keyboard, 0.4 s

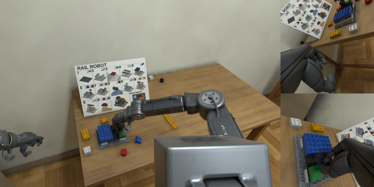R -78 712 561, 0 100 0, -89 0 45, 3, tips 13 28 104, 13 51 105, 6 36 62, -8 34 55, -18 33 50. L -428 690 420, 0 100 0, -49 0 -87, 16, tips 14 -20 91, 14 -59 92, 5 -37 63, -8 -34 55, -18 -33 50. Base. Camera 789, 3 64 76, 100 -4 0

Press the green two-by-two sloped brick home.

R> a1 f6 s1
